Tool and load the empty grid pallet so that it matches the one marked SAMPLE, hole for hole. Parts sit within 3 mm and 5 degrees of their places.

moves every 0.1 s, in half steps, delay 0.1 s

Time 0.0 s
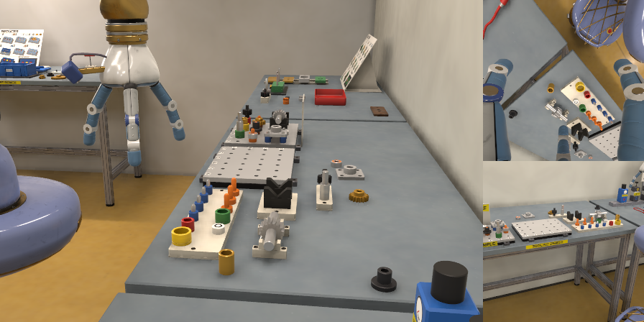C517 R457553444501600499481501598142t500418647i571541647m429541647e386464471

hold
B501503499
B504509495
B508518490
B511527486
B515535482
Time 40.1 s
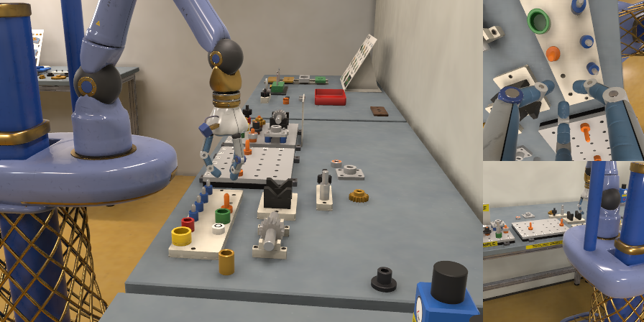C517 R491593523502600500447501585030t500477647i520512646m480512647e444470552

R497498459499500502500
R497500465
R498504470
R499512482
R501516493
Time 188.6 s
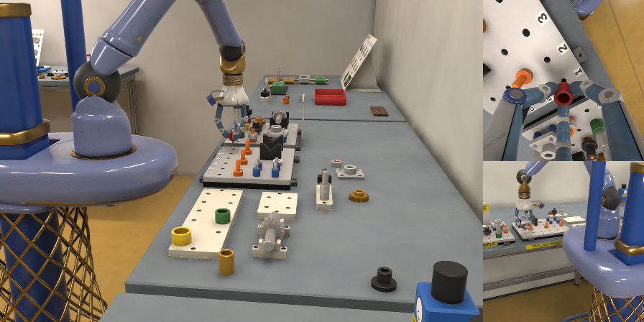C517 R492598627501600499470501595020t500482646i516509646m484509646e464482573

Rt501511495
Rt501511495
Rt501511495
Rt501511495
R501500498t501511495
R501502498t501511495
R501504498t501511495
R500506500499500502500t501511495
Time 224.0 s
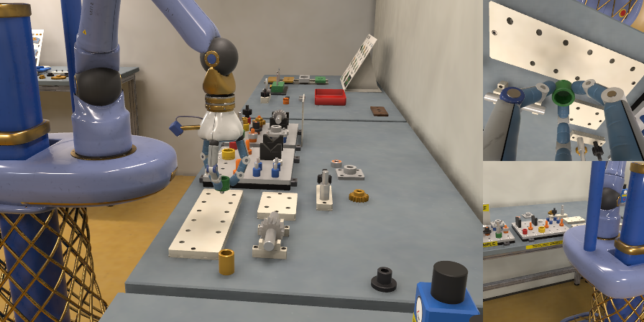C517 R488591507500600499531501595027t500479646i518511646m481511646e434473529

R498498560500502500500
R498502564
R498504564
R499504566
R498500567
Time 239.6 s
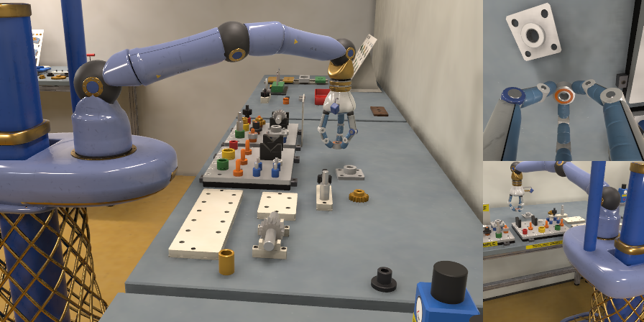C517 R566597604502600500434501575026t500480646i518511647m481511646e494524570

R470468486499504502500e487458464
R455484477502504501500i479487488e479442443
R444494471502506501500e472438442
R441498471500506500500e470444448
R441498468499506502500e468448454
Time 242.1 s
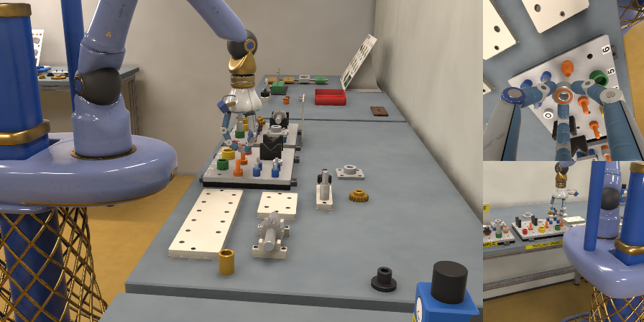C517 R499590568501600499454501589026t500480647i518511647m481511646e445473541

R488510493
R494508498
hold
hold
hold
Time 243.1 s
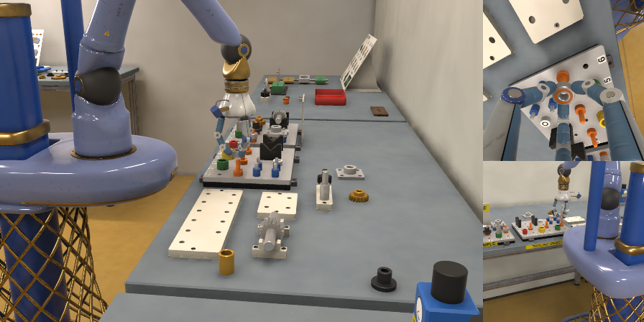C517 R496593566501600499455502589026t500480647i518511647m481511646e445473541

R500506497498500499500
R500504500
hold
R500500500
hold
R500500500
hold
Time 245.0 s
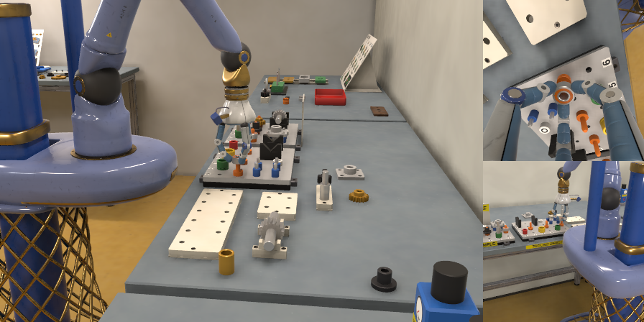C517 R496598566502600498455503589026t500480647i518510647m481511646e448474541

R500508500
R502508501
R500508500
R501510498
R501510498
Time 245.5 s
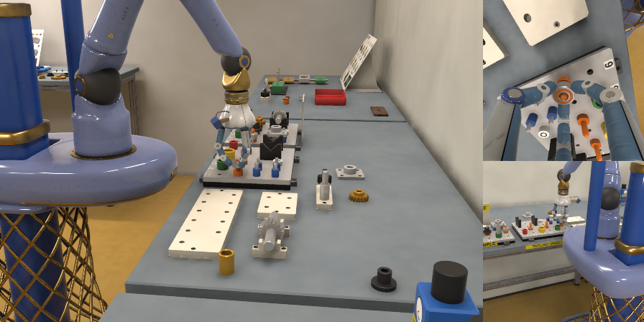C517 R496600566502600498455503589026t500480647i518510647m481511646e450475540

R500508500
R497508500t500512495i485491492m513491493e507506495
R498508499e507506495
R500506500e507504498
R500504500
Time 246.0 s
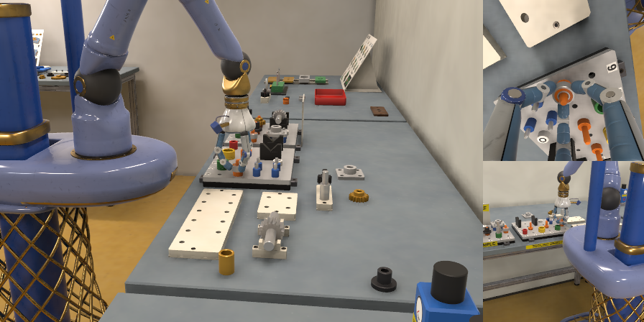C517 R496603566502600498455503589026t500480647i518511647m481511646e452477539

R500504500
R500506500t500513494i485490492m515491492
R500500500t500515493i482489490m517490490
Rt500516493i481488490m518489490
Ri481488489
hold
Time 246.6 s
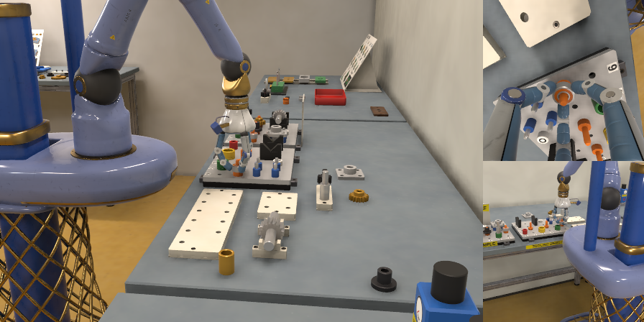C517 R496603566502600498455503589026t500480647i518511646m481511646e452477539

R500500500
hold
Rt500515494i483489491m517490492
Rt500507498i492495497m508495497
Rt500499500i500500501m500500501
Ri501500500m499500500
Rt500498499i501501499m499501499
Rt500498499i502501499m498501499
Rt500496500i503502500m497502500
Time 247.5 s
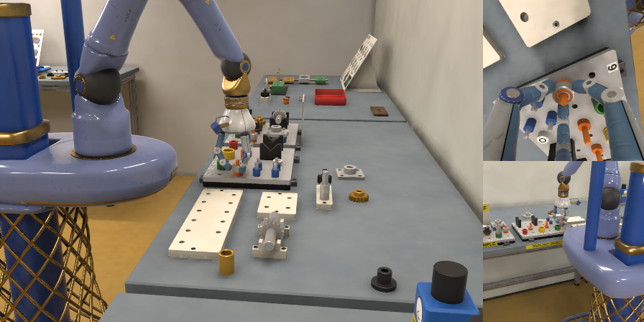C517 R496603566502600498455503589031t500477647i520512647m479512646e452477539

Rt500494500i506503500m494504500
Ri505502500m496503500
Rm498501501
hold
hold
R500492500
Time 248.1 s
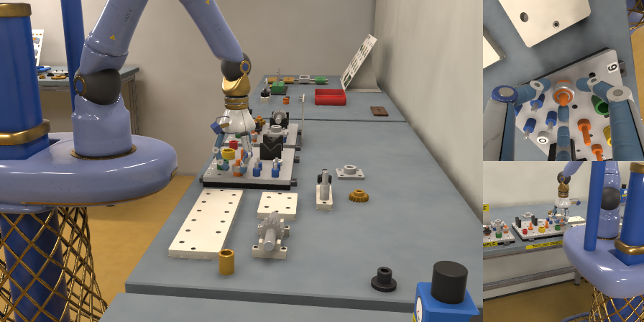C517 R496603566502600498455503589043t500471646i525514647m474515647e452477539

R500482500
R500474500
R500470500
R501466498
R504464498t500497500i502502500m498501500
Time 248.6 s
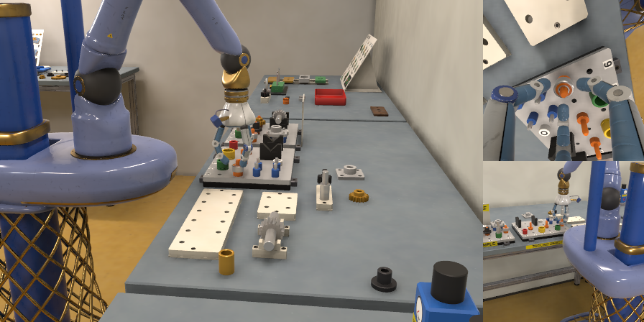C517 R496598566502600498455503589042t500471646i525514647m474514647e448474540

R516466500500502500500t500492500i507504500m493504500
R530470498500506500500t500492500
R542482498499512502500i505503500
R551494497500518500500
R557500499500520500500
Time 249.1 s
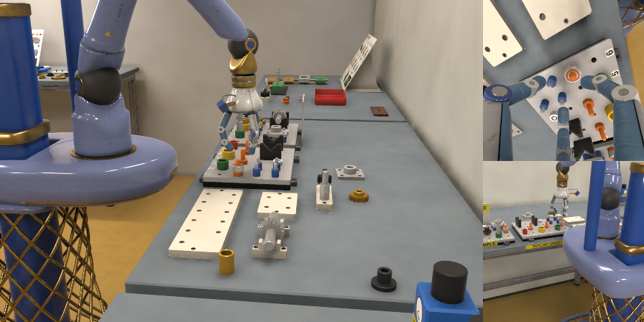C517 R502590566502600497459503591057t500463646i532518647m468518647e447474540

R559500496500520500500
R562500496500520500500
R564498497501522498500
R565498498501522498500
R564500500500522497500
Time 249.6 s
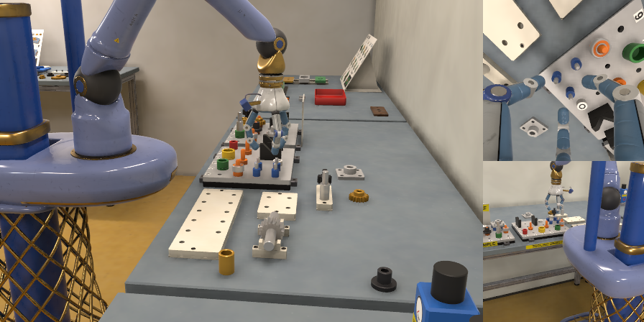C517 R518589565501600498478502597059t500463646i532519647m468518647e458480538

R567500497500522497500
R569498493500522497500
R568498488500524500500
R566498484500524500500
R565498485500524497500
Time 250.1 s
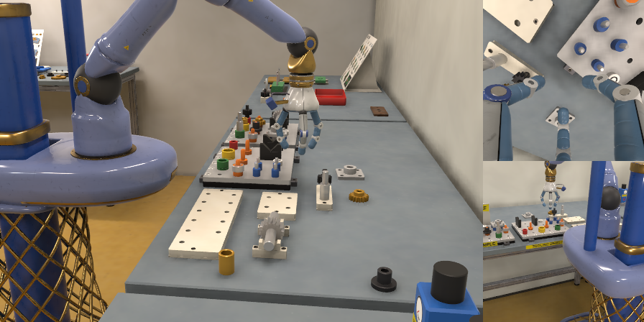C517 R537589564500600498499502600059t500463646i532519647m468518647e470489539

R567498487500522497500
R568500485500522497500
R568502482501522498500
R563502478501522498500
R558500475500522497500
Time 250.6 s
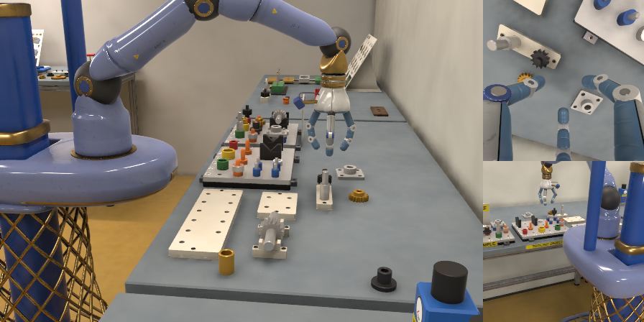C517 R555589560500600498520502598059t500463646i532519647m468518647e481501542

R546500465500522497500
R532500454500520497500
R519502446498520499500
R514504447498518499500
R512512456500518500500
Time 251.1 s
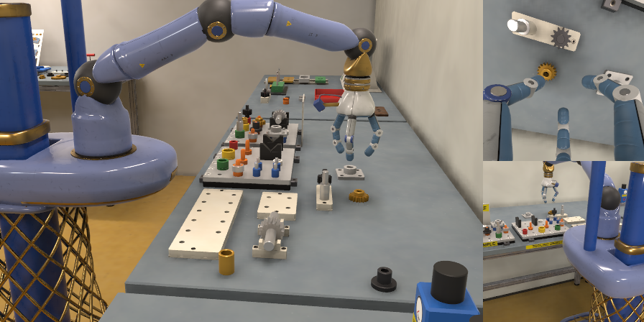C517 R566589550500600499540501592059t500463646i532519647m468518647e487512542

R510520462500516500500
R506530477500514497500
R503534490500514497500
R501532496
R500530500500504500500
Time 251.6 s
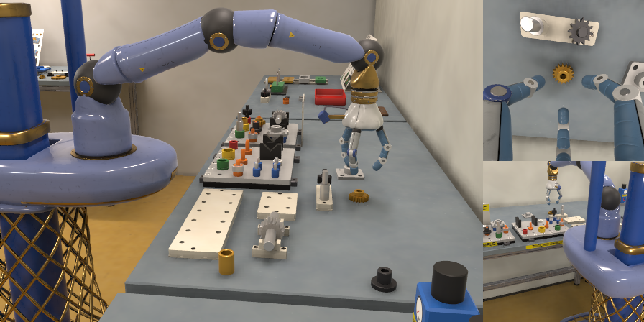C517 R568595541500600499553501585059t500463646i532519647m468518647e489517540

R500526500
R500520500
R500512500
hold
hold
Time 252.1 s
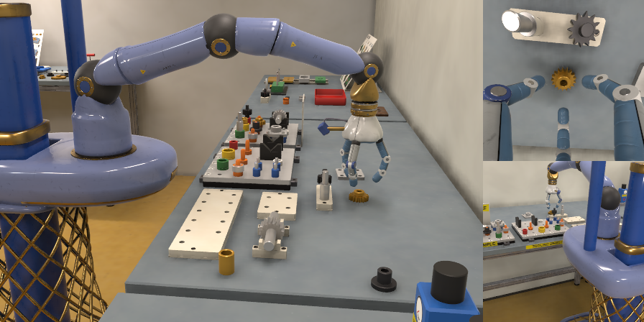C517 R569602541500600499554501584059t500463646i532519647m468518647e490520539

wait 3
R500502500
R500506500500502500500
R500510500
R500510500500504500500
R500512500500504500500
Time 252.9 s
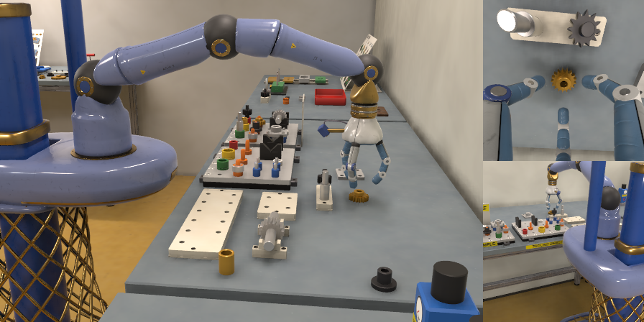C517 R569603541500600499555501584059t500463646i532519647m468518647e490520539

R499512502500504500500
R499512502500504500500
R500510500500504500500e501508493
R500510500500504500500
R500510497500504500500
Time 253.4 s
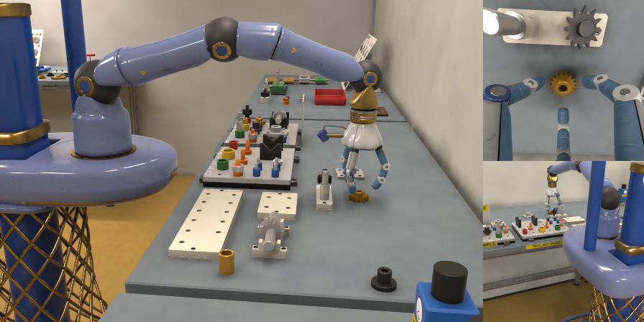C517 R569606542500600499558501581059t500463646i532519647m468518647e491522539

R498510499500504500500
R500510500500504500500
R502510501
R502510501500504500500
R500510500
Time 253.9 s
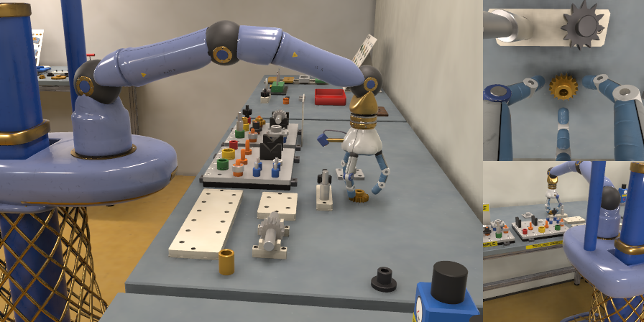C517 R569609542500600499561501579059t500463646i532519647m468518647e491524539

R498510499500504500500
R500510500
R502510501500502500500
R502506501500502500500
hold
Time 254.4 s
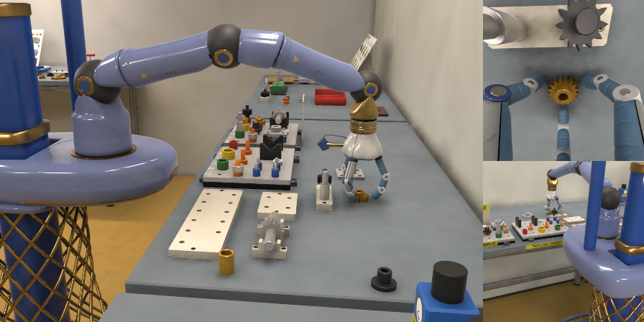C517 R569612542500600499563501577059t500463646i532519647m468518647e492525539

hold
Rt500504500i496498500m504498500
Rt500505500i495497500m505497500
Rm505497500
Rt500505500i495497500m505497500
Rt500505500i495497500m505497500
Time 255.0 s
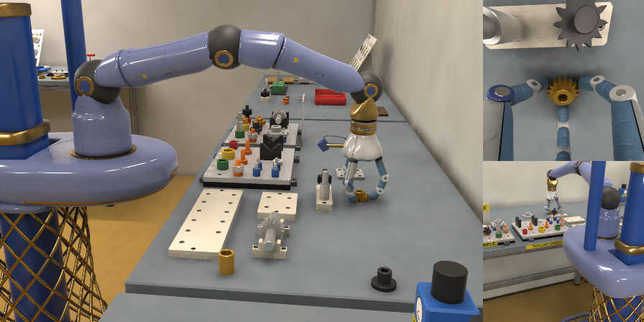C517 R569612542500600499564501577049t500467646i528516647m472516647e492526539

Rt500505500i495497500m505497500
Rt500499500i495497500m501500499
Rt500504499i495497498m507496498
Rt500511496i487492494m515492493
R498502499t500518494i481489490m522487490
Rt500518493i480488490m522487489
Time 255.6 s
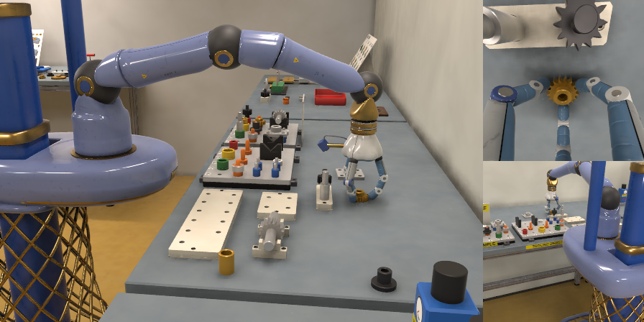C517 R569612542500600499564501577040t500471646i523514647m476514647e492526539

Rm520489490
Rt500516494
R500500500i483487491m517487492
Ri483486491m516487492
R500498500
R498488499
R498478499
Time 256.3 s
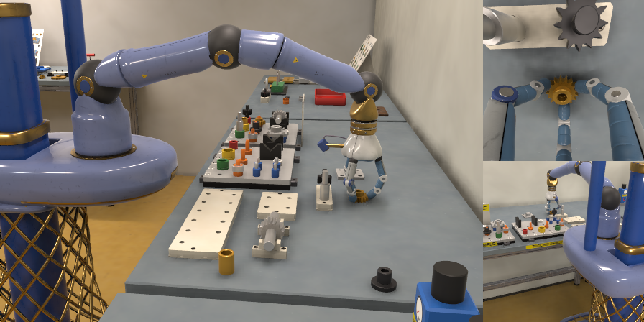C517 R569612542500600499564501577037t500472646i522514646m479514646e492526539

R500470500
R501468498i484486491
R500464500
R499460502
R499454502i484486491m515487492
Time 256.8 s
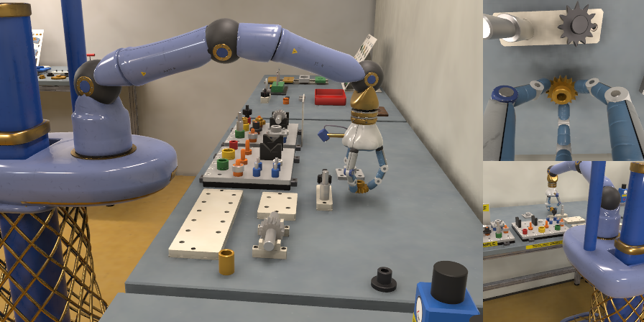C517 R569605541500600499564501577037t500471647i522513646m479513646e491522539

R500450500500498500500
R500446500500494500500
R496450505500494500500
R482464519500494500500
R465478534500494500500t500517493i485485491m514487492
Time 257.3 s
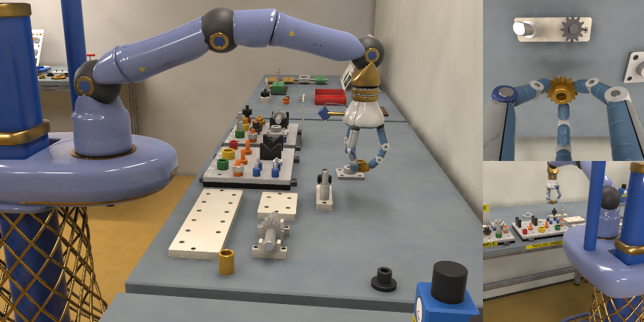C517 R569592542500600499561501579037t500471647i522513646m479513646e489516540

R458488543500494500500
R456496546500494500500
R455500551500492503500
R453498552500492503500
R455500554502494501500m513487493
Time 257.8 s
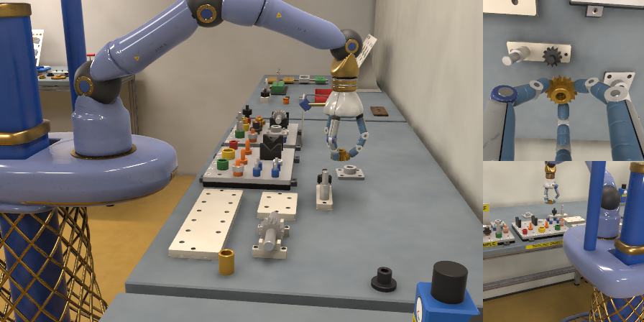C517 R558590553500600498556501583037t500470647i522512646m479512646e481502541

R455502554500494500500
R455498554500492500500e480472509
R455496554502492501500
R453496552502492501500i486485491m513488493
R452498554502492501500
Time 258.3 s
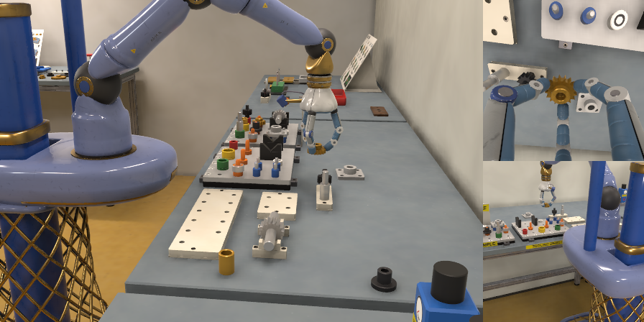C517 R545590568501600498551501586037t500470647i522512646m478512646e475493544

R451498553500492503500
R452498548499494502500i487486492m512488494
R453498550500492500500
R456498549502492501500
R454496548502494501500
